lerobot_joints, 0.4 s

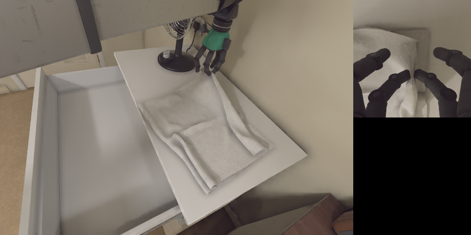R joints 69 291 295 0 -90 14, 437 -995 274, 0 -1 -100, 12 -99 1, 59, tips 19 -37 147, 18 37 147, -18 10 148, -18 -8 147. Torso joints 881. Camera 13 -608 602, 55 -37 -75, -43 -89 12
{"j1.pos": 68.7, "j2.pos": 291.1, "j3.pos": 295.2, "j4.pos": -0.1, "j5.pos": -89.7, "j6.pos": 14.5, "grip.pos": 46, "thumb_x.pos": 18.6, "thumb_y.pos": -37.3, "thumb_z.pos": 146.7, "index_x.pos": 18.4, "index_y.pos": 37.2, "index_z.pos": 146.6, "middle_x.pos": -18.4, "middle_y.pos": 9.8, "middle_z.pos": 148.3, "ring_x.pos": -18.4, "ring_y.pos": -8.3, "ring_z.pos": 147.0, "t1.pos": 881.1}

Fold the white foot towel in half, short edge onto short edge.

{"j1.pos": 68.7, "j2.pos": 291.0, "j3.pos": 295.2, "j4.pos": -0.1, "j5.pos": -89.7, "j6.pos": 14.4, "grip.pos": 46, "thumb_x.pos": 18.5, "thumb_y.pos": -37.5, "thumb_z.pos": 146.7, "index_x.pos": 18.4, "index_y.pos": 37.2, "index_z.pos": 146.6, "middle_x.pos": -18.4, "middle_y.pos": -9.5, "middle_z.pos": 138.8, "ring_x.pos": -18.4, "ring_y.pos": 7.5, "ring_z.pos": 139.4, "t1.pos": 851.1}
